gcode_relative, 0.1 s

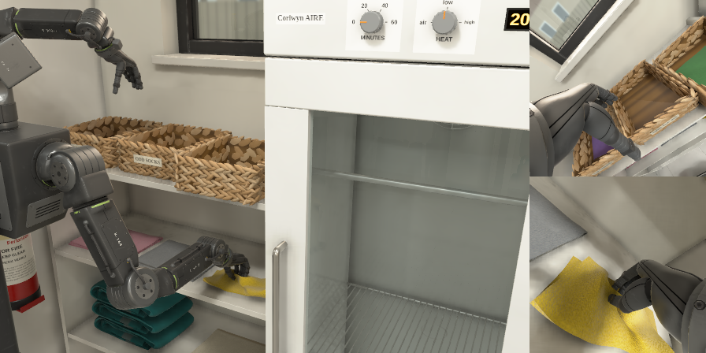R 506 -352 887, 19 -2 -98, 98 -7 19, 4, tips 15 34 103, 18 51 106, 3 50 105, -11 47 102, -23 48 92. L 406 -66 1473, 0 0 -100, -100 0 0, 81, tips 13 10 103, 18 -89 104, 3 -90 105, -11 -90 102, -24 -88 86. Camera -674 -1108 1685, 83 46 -32, 48 -88 -1

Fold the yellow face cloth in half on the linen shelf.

T1 G91 G1 X-0.3 Y0.7 Z-0.1 A0.0 B0.6 C0.0 S14.2
T1 M100 (thumb) -0.1 1.3 -0.8
T1 M100 (index) 0.0 -1.8 -1.0
T1 M100 (middle) 0.0 -2.7 0.0
T1 M100 (ring) 0.0 -1.5 -0.3
